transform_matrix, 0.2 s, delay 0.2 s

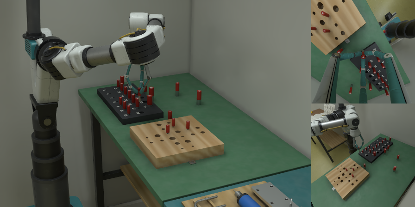R 375 -171 1020, 0 1 -100, -39 92 1, 8, tips 0 -10 198, 9 5 199, -10 6 199. Base. Camera -356 -1986 1819, 37 84 -40, 91 -41 0
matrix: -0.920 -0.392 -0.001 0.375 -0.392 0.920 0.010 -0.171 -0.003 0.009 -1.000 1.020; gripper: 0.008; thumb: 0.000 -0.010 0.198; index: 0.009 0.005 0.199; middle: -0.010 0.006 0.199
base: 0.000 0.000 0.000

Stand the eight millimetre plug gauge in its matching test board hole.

matrix: -0.920 -0.391 0.000 0.386 -0.391 0.920 0.000 -0.288 0.000 0.000 -1.000 1.021; gripper: 0.000; thumb: 0.000 0.002 0.194; index: -0.007 -0.004 0.192; middle: 0.007 -0.004 0.192
